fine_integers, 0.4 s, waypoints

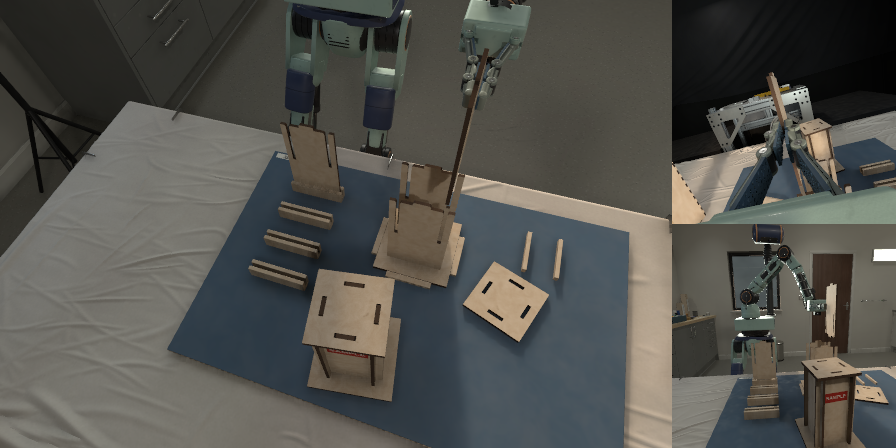R 472 404 378, 100 2 0, 2 -100 0, 5. Base. Camera 1000 425 838, -47 -25 -85, -35 93 -8
47247,40397,37753,-22139,-217,-22091,509,0,0,0

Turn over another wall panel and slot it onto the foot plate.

47255,40408,34421,-22150,-248,-22107,0,-7,4,0
